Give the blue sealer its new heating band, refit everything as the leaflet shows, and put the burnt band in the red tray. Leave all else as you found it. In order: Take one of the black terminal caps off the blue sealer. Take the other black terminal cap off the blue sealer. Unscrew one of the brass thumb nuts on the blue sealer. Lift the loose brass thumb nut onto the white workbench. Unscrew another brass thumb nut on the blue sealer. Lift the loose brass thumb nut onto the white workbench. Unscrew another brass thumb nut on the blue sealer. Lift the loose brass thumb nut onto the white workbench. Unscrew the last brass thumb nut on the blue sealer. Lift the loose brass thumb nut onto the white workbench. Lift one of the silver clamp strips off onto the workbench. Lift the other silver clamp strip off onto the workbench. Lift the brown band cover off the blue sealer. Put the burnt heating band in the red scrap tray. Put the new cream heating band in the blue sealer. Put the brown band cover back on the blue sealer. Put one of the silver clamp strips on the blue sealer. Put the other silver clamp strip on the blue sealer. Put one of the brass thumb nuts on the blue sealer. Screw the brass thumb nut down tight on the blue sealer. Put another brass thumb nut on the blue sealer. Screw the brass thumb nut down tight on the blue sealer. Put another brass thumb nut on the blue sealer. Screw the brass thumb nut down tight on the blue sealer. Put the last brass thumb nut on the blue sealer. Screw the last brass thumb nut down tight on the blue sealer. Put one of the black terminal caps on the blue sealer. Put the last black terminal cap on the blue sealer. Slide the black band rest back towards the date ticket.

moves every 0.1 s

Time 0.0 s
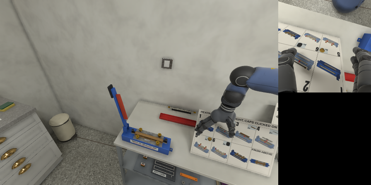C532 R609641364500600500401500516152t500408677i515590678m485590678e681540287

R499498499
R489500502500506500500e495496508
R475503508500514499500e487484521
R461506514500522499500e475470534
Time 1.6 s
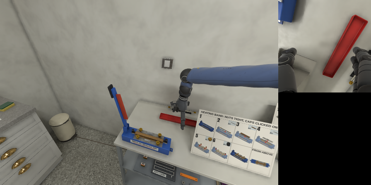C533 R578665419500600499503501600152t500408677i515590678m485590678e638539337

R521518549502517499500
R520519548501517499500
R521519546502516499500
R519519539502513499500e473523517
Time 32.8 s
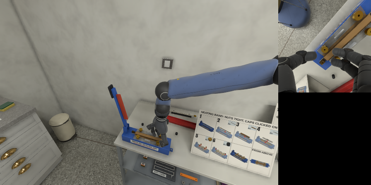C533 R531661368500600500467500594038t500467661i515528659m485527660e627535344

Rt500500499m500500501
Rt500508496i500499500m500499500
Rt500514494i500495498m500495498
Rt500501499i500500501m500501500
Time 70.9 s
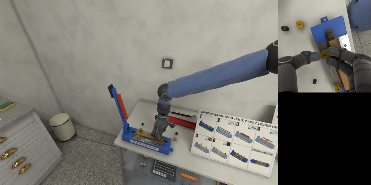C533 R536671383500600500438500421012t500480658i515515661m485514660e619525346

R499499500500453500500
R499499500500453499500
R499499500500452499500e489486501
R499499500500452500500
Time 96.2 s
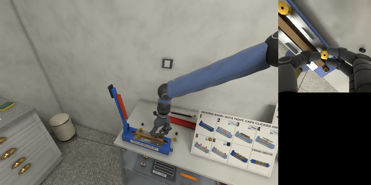C533 R536670383500600500584500554012t500480659i515515661m485514660e614518346

R499498499500459499500
R499497499500477500500
R499496500
R499494499
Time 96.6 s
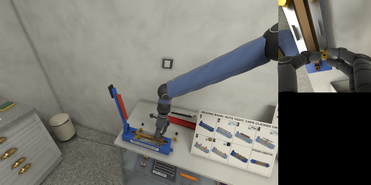C533 R537670383500600500557500582012t500480659i515515661m485514660e611514346

R499492499
R499491499
R499492500
R499495500
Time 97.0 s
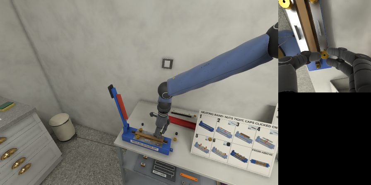C533 R536667383500600500557500582012t500480659i515515661m485514660e612512345

hold
R499498499
hold
hold
R500495500500514500500
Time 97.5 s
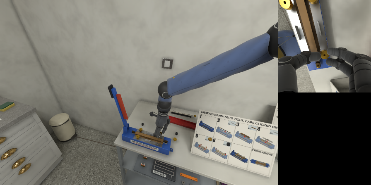C533 R536667383500600500557500582012t500480659i515515661m485514660e612511345

R501492502500530500500
R503492505500540500500e511510498
R504494508500547500500e511512499
R505496510500550500500e512517500
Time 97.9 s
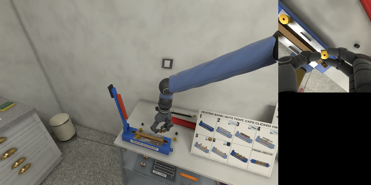C533 R538663386500600500593500536012t500480659i515515661m485514660e616515344

R507498512500552500500e513518500
R508499513501552500500e514519499
R508499512501552500500e512518499
R507500511500551500500
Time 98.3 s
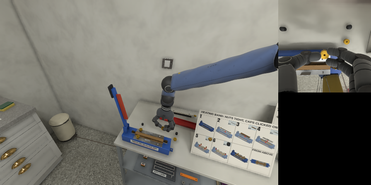C533 R542663392499600500586501449012t500480659i515515661m485514660e622522343

R505501510500550500500
R505504509500550499500
R504507506500550499500e506522502
R502509504501549499500e505522502
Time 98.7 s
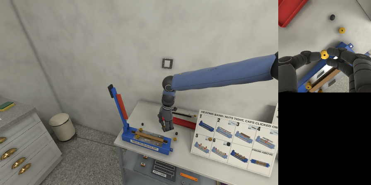C533 R545666396500600500525500403012t500480659i515515661m485514660e626531343

R500511502501549500500e505525502
R500513501501549500500e504525502
R500513500500548500500e505525501
R499514499500548500500e504527501
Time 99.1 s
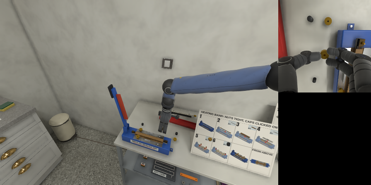C533 R545672397500600500452500412012t500480659i515515661m485514660e628541344

R499515498501548499500e503525501
R498514499501547500500e504526500
R499514499500547500500e503526500
R499514499500547500500e503525501
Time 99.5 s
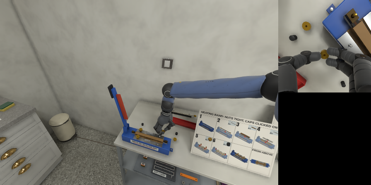C533 R545679397500600500406500467012t500480659i515514661m485514660e630552344

R498515499501548500500e503526500
R498514499501547500500e502524499
R499513498500536500500
R499510500501523500500
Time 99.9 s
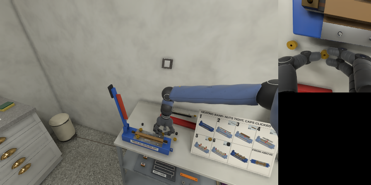C533 R545686396500600500404500528012t500480659i515515661m485514660e630562344

R499507499501511500500
R499501499500503500500
hold
hold
Rt500504498i500496498m500497498
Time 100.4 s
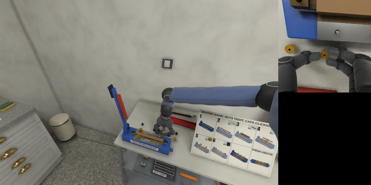C533 R545687397500600500406500534012t500480659i515515660m485514660e631564344

Rt500501500i500499500m500499500
Rt500498500i500502500m500502500
Rt500497500i500503500m500503500
Rt500495500i500505500m500505500
R499498499t500493500i500509500m500509500
Rt500497500m500508500
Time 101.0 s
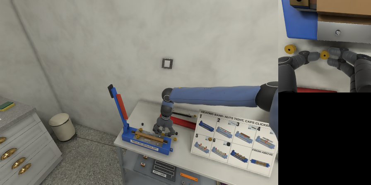C533 R545687397500600500406500534022t500475659i515519661m485519660e631564343

hold
hold
hold
hold
hold
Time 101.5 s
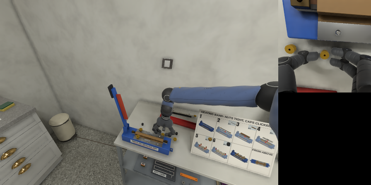C533 R545687397500600500406500534028t500474659i515525661m485525660e631564343

R499492499500502500500e498493502
R499482499500505500500
R497468500500511500500
R496455499500518500500
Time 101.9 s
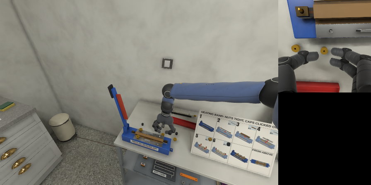C533 R545680396500600500409500542028t500474659i515525661m485525660e631559343

R485453499500524500500
R468463498500529499500e465433515
R453477498499529499500e449434522
R441482498500531499500e445452522
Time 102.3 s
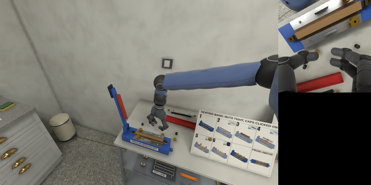C533 R529663396500600501438500578028t500474659i515525661m485525660e620540348

R440493496500527500500e452490520
R444501496500525501500e458510518
R453506497500523501500
R465513498500520501500
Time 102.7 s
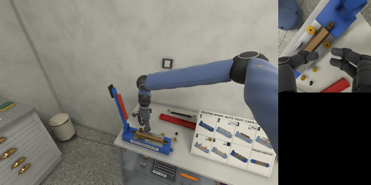C533 R507665395500600500471500596028t500474659i515525661m485525660e601540356

R478517498500514500500
R491515499501506500500
R497509498
R500502499
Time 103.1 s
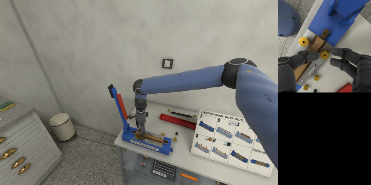C533 R504671395500600500480500598028t500474659i515525661m485525660e597546358

R500500499500500500500
R499499499
hold
Rt500507500i500494500m500495500
hold
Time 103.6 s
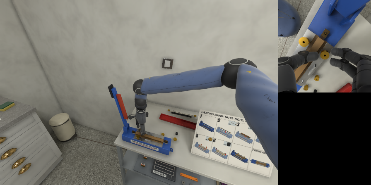C533 R504671395500600500480500598027t500475659i515524661m485524660e597546358

Rt500506500m500495500
Rt500503500i500494500m500495500
Rt500499500i500494500m500495500
Rt500497500i500494500m500495500
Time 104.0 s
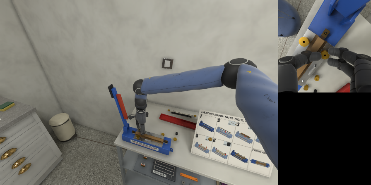C533 R504671395500600500480500598014t500480659i515516661m485517660e597546358

Ri500494500m500495500
Ri500499499m500498500
Rt500503499i500498498m500499499
Rt500506498i500496497m500497498
Rt500508497i500494497m500495497
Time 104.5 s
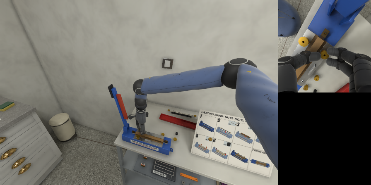C533 R504671395500600500480500598012t500480658i515515661m485515660e597546358

Rt500507497i500494497
Rm500494497
Ri500493496
R499499499500489500500e499496500
R499499499500469500500
R499499499500456500500e494486500
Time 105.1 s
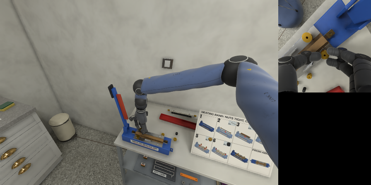C533 R504671395500600500451500587012t500480659i515514661m485515660e596544358

R499499499500453500500
R499499499500452500500e492484500
R499499499500452500500
R499499499500452500500e489483500
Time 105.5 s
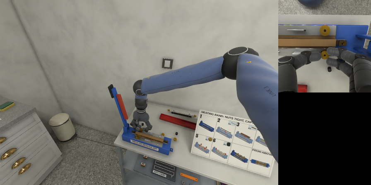C533 R504671395500600500405500531012t500480659i515514661m485515660e593536358

R499499500500452500500
R499499500500452500500
R499499500500452500500e488483499
R498499500500451500500
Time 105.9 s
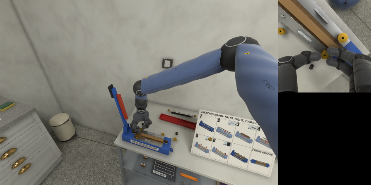C533 R504671395500600500410500457012t500480659i515514661m485515660e588527357

R498499500501451500500e484483499
R498499500501450500500
R498499500500450500500e484482498
R498499500500450500500
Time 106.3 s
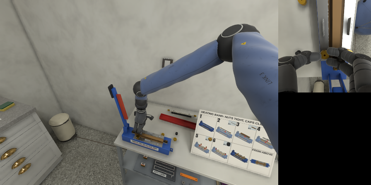C533 R504671395500600500465500406012t500480659i515514661m485515660e582518356

R498499500500450499500
R498499500500450499500e480482497
R498498500500450500500
R498498500500450500500e479483496
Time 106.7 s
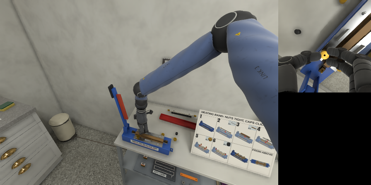C533 R504671395500600500541500409012t500480659i515514661m485515660e574510355

R498498499500450500500
R498498499500450500500e476483495
R498498499500450499500
R498498499501451499500
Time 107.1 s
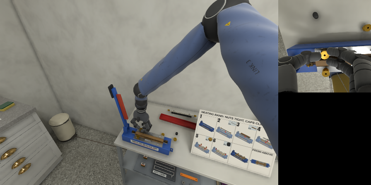C533 R504671395500600500593500463012t500480659i515515661m485515660e563501352

R498498499500452500500
R499498499500453500500
R499498499500454500500e486495497
R499498499500454500500e495501500
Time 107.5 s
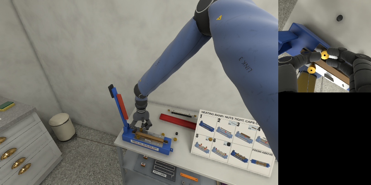C533 R504671395500600500594500534012t500480659i515515661m485515661e555496350

R499498500500454500500e500503502
R499498500500454500500e500503502
R499498500500457499500e500502501
R499498500501472499500
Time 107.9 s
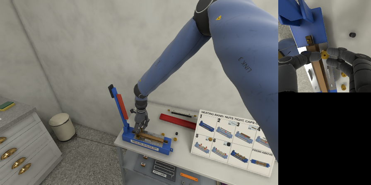C533 R504671395500600500553500585012t500480659i515514661m485515661e555496350

hold
R499499500500499500500
hold
Rt500505496i500495497m500496497
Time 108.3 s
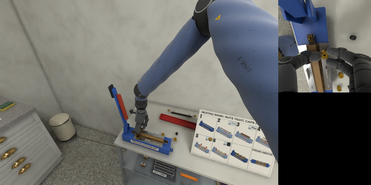C533 R504671395500600500550500587012t500480659i515514661m485515661e554496350

Rt500502499i500498499m500498499e508508504
R499499500500503500500t500499500i500501500m500501500
R499498499500508500500t500498500i500502500m500502500e519513506
R499499499500515500500t500497500i500504500m500504500e529521509
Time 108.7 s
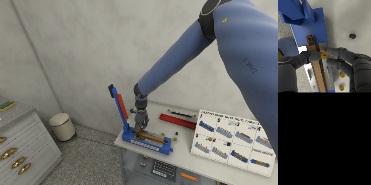C533 R504670395500600500557500582015t500479659i515515661m485516660e560498351

R500500499500528500500t500494500i500509500m500508500e534526510
R500499499500539500500t500497500
R499499499500545500500i500505500
R498499499501549499500m500501500
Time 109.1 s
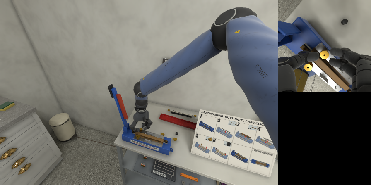C533 R504670395499600500594501534026t500475659i515523661m485523661e572508354

R498499499500550499500
R498499499500550500500
R499500499500549500500e516523505
R499500499500549500500
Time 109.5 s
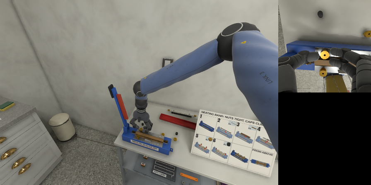C533 R504671395500600500595500467025t500475659i515523661m485523660e581517356

R499499499500548500500
R499499499500548499500e511520503
R499499499500549499500
R498500499500549500500
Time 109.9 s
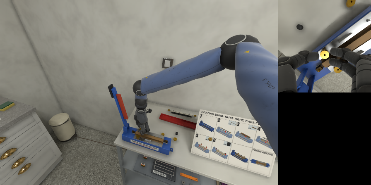C533 R504670395500600500538500407025t500475659i515523661m485523660e588526357

R499499499501548500500e511519502
R500499499500548499500
R498499499500549499500
R498500499500549500500e507522502
